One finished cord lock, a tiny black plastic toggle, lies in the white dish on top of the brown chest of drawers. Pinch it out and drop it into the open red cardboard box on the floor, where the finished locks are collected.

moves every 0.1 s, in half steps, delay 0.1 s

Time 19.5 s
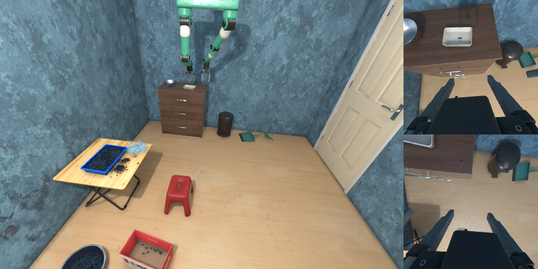C533 R520649794500600500599500487080e538545755 L473648800506588548599500487080e462569715

hold
B501499496
B503497487
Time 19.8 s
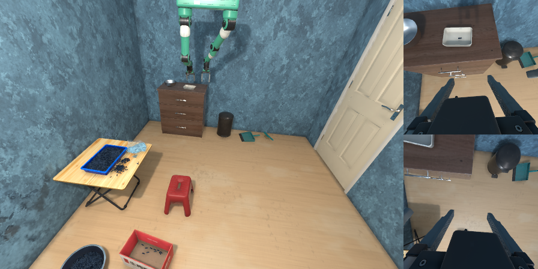C533 R520649794500600500599500487080e538545755 L473648800506588548599500487080e462569715

B506494473
B509490459
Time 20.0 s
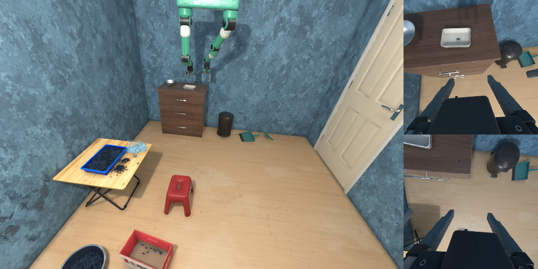C533 R523649794500600500599500485080e539545755 L476648801507588547599500485080e463569717

B511487447
B513484437
